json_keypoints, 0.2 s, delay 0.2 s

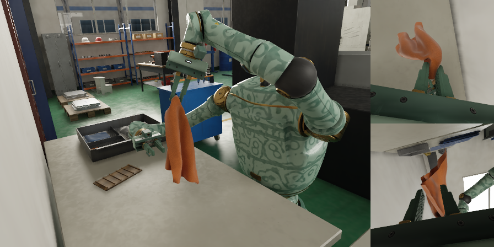R 536 -146 180, 1 100 -9, -100 1 0, 32. L 535 35 413, 41 -6 -91, 78 -50 38, 13. Base. Camera 868 639 570, -48 -82 -32, -85 53 -7
{"right": {"points": [534.1, -265.3, 191.3, 561.6, -146.2, 180.4, 509.9, -145.5, 180.3]}, "left": {"points": [486.6, 41.4, 522.5, 548.5, 26.4, 419.4, 522.4, 43.1, 406.8]}, "base": [0.0, 0.0, 0.000]}

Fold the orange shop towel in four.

{"right": {"points": [537.5, -240.2, 203.7, 570.6, -122.2, 195.4, 518.9, -119.1, 195.4]}, "left": {"points": [486.4, 26.2, 523.0, 545.6, 19.7, 418.1, 525.5, 29.7, 409.0]}, "base": [0.0, 0.2, 0.000]}
